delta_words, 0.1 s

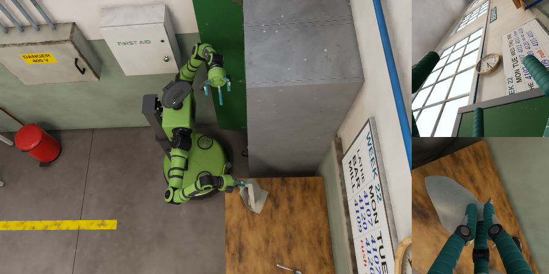R -23 1856 518, 79 60 11, 59 -80 10, 9. L -108 1401 792, 8 -18 -98, 10 98 -17, 102. Camera 2159, -11 91 39, 99 12 0

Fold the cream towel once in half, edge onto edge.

R left 9 up 53 away 36 tipaway 1 cw 9 tipright 7 close 4 L right 0
